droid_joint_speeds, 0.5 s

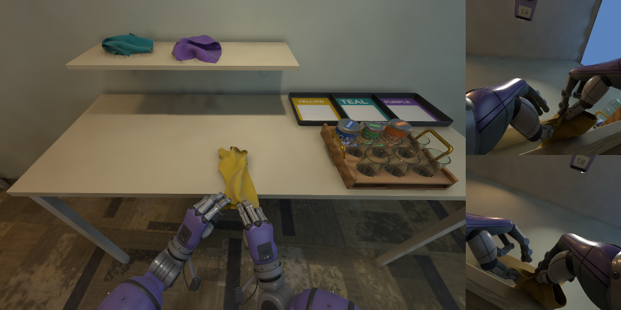R joints 35 29 -69 90 -119 -70 135, 432 -26 830, 95 28 -12, 11 3 99, 0, tips 15 40 126, 23 49 125, 7 50 127, -10 43 56. L joints 23 18 -28 81 -4 57 21, 440 24 829, 72 -69 -7, -6 5 -100, 26, tips 15 -26 124, 24 -66 126, 6 -68 125, -10 -40 66. Torso joints 413. Base. Head 0 46. Camera 173 0 1295, 70 0 -72, 0 -100 0

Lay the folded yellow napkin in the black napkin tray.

[0.00, 0.00, 0.00, 0.00, 0.00, 0.00, 0.00, 1.00, 0.000, 0.000, 0.000, 0.000, 0.000, 0.000, 0.000, 0.000, 0.000, 0.000, 0.000, 0.000, 0.01, -0.01, 0.00, -0.03, 0.00, 0.02, 0.00, 0.91, 0.001, -0.014, 0.000, 0.000, 0.021, 0.000, 0.000, 0.015, 0.000, 0.000, 0.000, 0.000, 0.000, 0.000, 0.000, 0.000, 0.00, 0.00]
